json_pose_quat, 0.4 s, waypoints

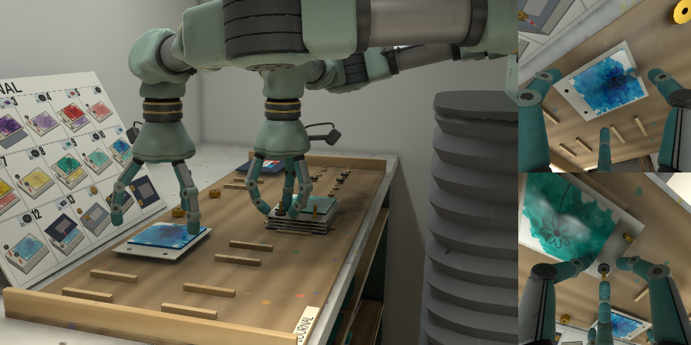R 454 57 50, 0 0 -100, -1 100 0, 40, tips 0 -30 146, 23 14 146, -24 14 146. L 605 188 58, 0 2 -100, 0 -100 -2, 130, tips 0 73 147, 63 -36 147, -63 -36 147. Base. Camera 201 937 325, 31 -92 -23, -95 -32 0
{"right": {"position": [0.454, 0.057, 0.050], "rotation": [0.000, 0.003, -1.000, 0.000], "gripper": 0.040, "thumb": [0.000, -0.030, 0.146], "index": [0.023, 0.014, 0.146], "middle": [-0.024, 0.014, 0.146]}, "left": {"position": [0.605, 0.188, 0.058], "rotation": [0.010, -1.000, -0.001, -0.001], "gripper": 0.130, "thumb": [0.000, 0.073, 0.147], "index": [0.063, -0.036, 0.147], "middle": [-0.063, -0.036, 0.147]}, "base": [0.000, 0.000, 0.000]}

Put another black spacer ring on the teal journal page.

{"right": {"position": [0.454, 0.056, 0.058], "rotation": [0.001, 0.003, -1.000, -0.001], "gripper": 0.043, "index": [0.024, 0.014, 0.146], "middle": [-0.025, 0.014, 0.146]}, "left": {"index": [0.063, -0.037, 0.147]}}
